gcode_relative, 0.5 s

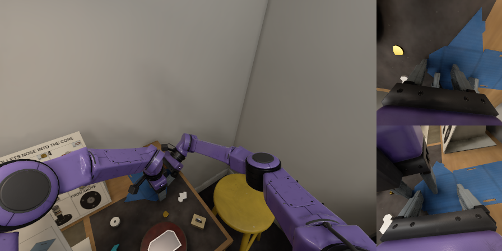R 562 -53 19, -25 81 -53, 95 30 0, 84. L 512 -45 18, 3 1 -100, 95 31 3, 60. Base. Camera 126 -30 664, 72 -28 -64, -36 -93 0

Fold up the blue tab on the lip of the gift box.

T2 G91 G1 X-9.2 Y12.1 Z6.5 A0.2 B0.3 C0.0 S20.3
